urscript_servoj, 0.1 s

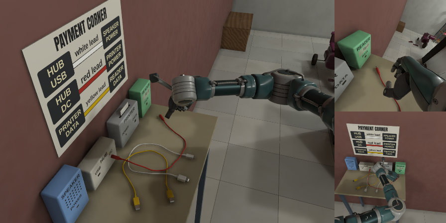R joints 67 52 -67 92 35 -99 125, 624 -348 74, 33 3 -94, 7 -100 -1, 17, tips 17 24 107, 17 69 108, 6 43 74, -10 40 66, -21 39 59. Torso joints 679. Base. Camera 286 395 702, 34 -72 -61, -90 -43 0
servoj([1.1607, 0.9124, -1.1780, 1.6116, 0.6083, -1.7207, 2.1754])
rq_move(210)
set_thumb([0.017, 0.024, 0.107])
set_index([0.017, 0.069, 0.108])
set_middle([0.006, 0.043, 0.074])
set_ring([-0.010, 0.040, 0.066])
set_little([-0.021, 0.039, 0.059])
set_torso([0.679])
set_base([0.000, 0.000, 0.0000])

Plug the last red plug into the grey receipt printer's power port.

servoj([1.1327, 0.9610, -1.1653, 1.5915, 0.5995, -1.6589, 2.1508])
set_index([0.017, 0.070, 0.108])
set_base([0.000, 0.000, -0.0001])
